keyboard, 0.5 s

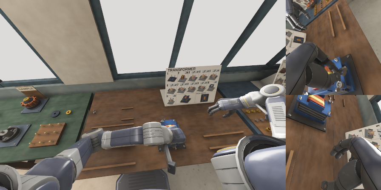R 452 518 284, 0 100 0, -97 0 26, 60, tips 15 9 124, 24 84 125, 6 85 125, -10 41 66, -22 39 59. L 157 529 131, 5 100 3, -96 6 -27, 0, tips 15 -39 124, 16 -53 126, 6 -45 63, -10 -43 56, -22 -42 51. Base. Camera 1454, 0 76 65, 100 0 0

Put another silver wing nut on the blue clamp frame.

R> x1 L> d35 f5 w22 q17 thumb -1 5 2 index 0 -5 3
